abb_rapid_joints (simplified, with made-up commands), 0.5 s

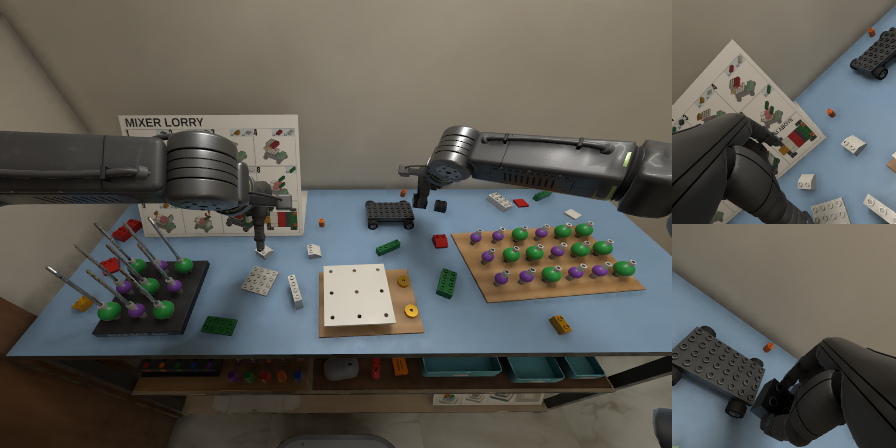R joints 105 43 -113 97 63 -62 73, 610 -204 118, -1 0 -100, 99 -17 -1, 16, tips 13 19 104, 12 57 105, 5 38 53, -9 36 47, -18 35 43. L joints 115 48 -105 131 67 -78 87, 457 126 187, 0 0 -100, -100 0 0, 61, tips 13 11 103, 13 -89 104, 5 -37 62, -8 -33 56, -18 -32 50. Torso joints 629. Base. Head 0 46. Camera 135 0 521, 70 0 -72, 0 -100 0
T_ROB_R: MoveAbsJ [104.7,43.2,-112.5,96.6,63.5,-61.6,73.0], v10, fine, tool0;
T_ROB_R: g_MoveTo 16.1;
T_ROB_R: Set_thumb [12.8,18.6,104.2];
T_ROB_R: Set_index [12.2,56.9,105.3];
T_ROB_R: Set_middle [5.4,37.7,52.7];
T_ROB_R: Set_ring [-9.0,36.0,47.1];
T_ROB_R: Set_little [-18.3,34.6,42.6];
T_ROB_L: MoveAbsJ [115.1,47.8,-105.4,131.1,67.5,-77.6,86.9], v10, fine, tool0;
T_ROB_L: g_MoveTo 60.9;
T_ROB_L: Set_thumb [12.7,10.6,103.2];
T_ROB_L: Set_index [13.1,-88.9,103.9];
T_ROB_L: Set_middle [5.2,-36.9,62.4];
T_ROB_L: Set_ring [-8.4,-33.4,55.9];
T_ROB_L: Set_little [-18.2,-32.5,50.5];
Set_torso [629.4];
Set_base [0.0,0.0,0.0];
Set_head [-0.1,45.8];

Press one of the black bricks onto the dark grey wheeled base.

T_ROB_R: MoveAbsJ [95.8,30.4,-110.8,78.5,64.9,-51.0,62.6], v200, fine, tool0;
T_ROB_R: g_MoveTo 1.0;
T_ROB_R: Set_thumb [14.0,38.6,98.3];
T_ROB_R: Set_index [15.9,37.6,98.4];
T_ROB_R: Set_middle [5.4,37.8,52.6];
T_ROB_R: Set_ring [-9.1,36.2,47.0];
T_ROB_R: Set_little [-18.0,34.6,42.6];
T_ROB_L: MoveAbsJ [115.0,47.8,-105.4,131.2,67.4,-77.6,87.0], v10, fine, tool0;
T_ROB_L: g_MoveTo 60.8;
T_ROB_L: Set_thumb [12.6,10.3,103.3];
T_ROB_L: Set_index [13.4,-89.0,104.2];
T_ROB_L: Set_middle [5.3,-36.5,63.0];
T_ROB_L: Set_ring [-8.4,-33.3,55.9];
T_ROB_L: Set_little [-18.0,-32.5,50.4];
Set_base [0.0,-0.1,0.0];
